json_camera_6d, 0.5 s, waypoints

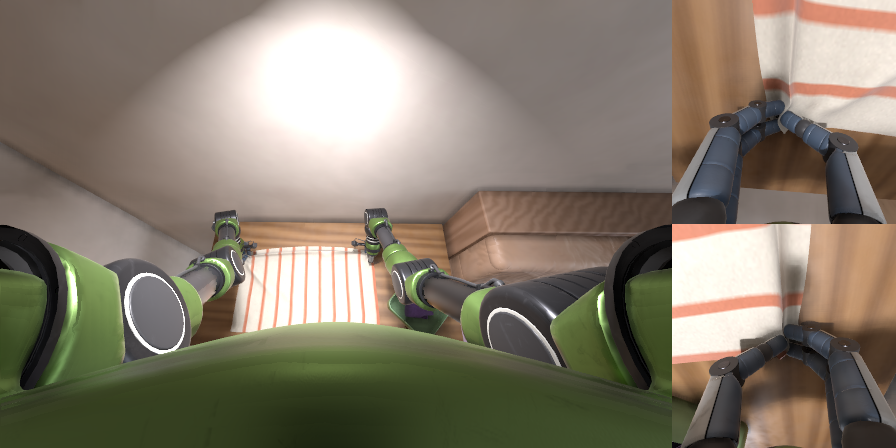R 148 132 1064, 0 40 92, 1 -92 40, 0, tips 0 -5 140, 12 8 143, -12 8 144. L -403 141 1060, 0 40 92, 3 92 -40, 0, tips 0 5 140, 12 -7 144, -12 -8 144. Base. Head 0 66. Camera 1821, 0 -41 -91
{"right": {"position": [0.148, 0.132, 1.064], "rotation": [-1.000, -0.006, 0.003, 0.007, -0.916, 0.402], "gripper": 0.000, "thumb": [0.000, -0.005, 0.140], "index": [0.012, 0.008, 0.143], "middle": [-0.012, 0.008, 0.144]}, "left": {"position": [-0.403, 0.141, 1.060], "rotation": [1.000, -0.027, 0.012, 0.030, 0.916, -0.399], "gripper": 0.000, "thumb": [0.000, 0.005, 0.140], "index": [0.012, -0.007, 0.144], "middle": [-0.012, -0.008, 0.144]}, "base": [0.000, 0.000, 0.000], "head": [0.000, 1.152]}

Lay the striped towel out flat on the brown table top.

{"right": {"position": [0.147, 0.132, 1.046], "rotation": [-1.000, -0.002, 0.002, 0.003, -0.921, 0.389], "gripper": 0.000, "thumb": [0.000, 0.006, 0.135], "index": [0.012, -0.003, 0.139], "middle": [-0.012, -0.005, 0.139]}, "left": {"position": [-0.401, 0.141, 1.041], "rotation": [1.000, -0.024, 0.009, 0.025, 0.920, -0.391], "gripper": 0.000, "thumb": [0.000, -0.007, 0.135], "index": [0.012, 0.005, 0.139], "middle": [-0.012, 0.004, 0.139]}, "base": [0.000, 0.000, 0.000], "head": [0.001, 1.151]}
